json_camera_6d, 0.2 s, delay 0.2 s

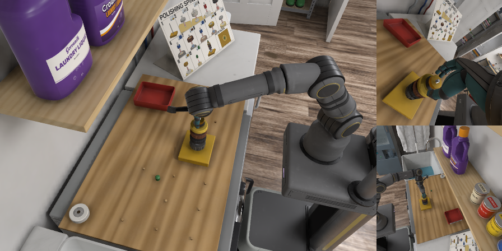R 37 -21 958, -3 64 76, 26 -73 63, 43, tips 12 11 104, 20 67 105, 6 67 105. Base. Camera 902, 3 -64 -76
{"arm": {"position": [0.037, -0.021, 0.958], "rotation": [-0.966, -0.215, 0.143, 0.256, -0.735, 0.628], "gripper": 0.043, "thumb": [0.012, 0.011, 0.104], "index": [0.020, 0.067, 0.105], "middle": [0.006, 0.067, 0.105]}, "base": [0.000, 0.000, 0.000]}

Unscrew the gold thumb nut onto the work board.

{"arm": {"position": [0.037, -0.022, 0.959], "rotation": [-0.971, -0.198, 0.132, 0.236, -0.740, 0.630], "gripper": 0.033, "thumb": [0.012, 0.019, 0.104], "index": [0.020, 0.062, 0.105], "middle": [0.006, 0.060, 0.105]}, "base": [0.000, 0.000, 0.000]}
